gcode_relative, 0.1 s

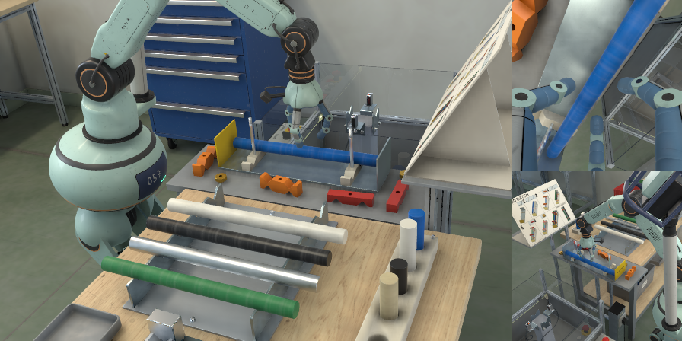R 520 40 982, -2 0 -100, 1 100 0, 57, tips 0 -37 147, 32 18 147, -32 18 146. Base. Camera 1054 -1213 1687, -41 76 -50, 90 42 -11

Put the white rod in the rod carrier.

G91 G1 X0.2 Y-23.1 Z10.4 A0.0 B0.0 C0.0 S58.0
